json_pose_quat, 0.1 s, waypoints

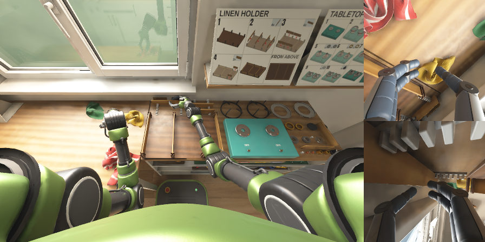R 720 74 848, 45 79 -42, -89 40 -21, 22, tips 0 -24 145, 12 15 146, -12 15 147. L 475 363 922, 20 16 -97, 75 61 26, 32, tips 0 31 146, 12 -18 147, -12 -18 146. Base. Head 0 58. Camera 102 1 1559, 53 0 -85, 0 -100 0
{"right": {"position": [0.720, 0.074, 0.848], "rotation": [0.495, -0.505, 0.673, 0.216], "gripper": 0.022, "thumb": [0.000, -0.024, 0.145], "index": [0.012, 0.015, 0.146], "middle": [-0.012, 0.015, 0.147]}, "left": {"position": [0.475, 0.363, 0.922], "rotation": [0.056, 0.426, 0.895, 0.119], "gripper": 0.032, "thumb": [0.000, 0.031, 0.146], "index": [0.012, -0.018, 0.147], "middle": [-0.012, -0.018, 0.146]}, "base": [0.000, 0.000, 0.000], "head": [-0.001, 1.013]}

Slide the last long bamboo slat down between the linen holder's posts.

{"right": {"position": [0.728, 0.074, 0.845], "rotation": [0.490, -0.509, 0.679, 0.198], "gripper": 0.021}, "left": {"position": [0.475, 0.363, 0.923], "rotation": [0.056, 0.425, 0.896, 0.118], "index": [0.012, -0.019, 0.147], "middle": [-0.012, -0.018, 0.147]}, "head": [0.002, 1.013]}
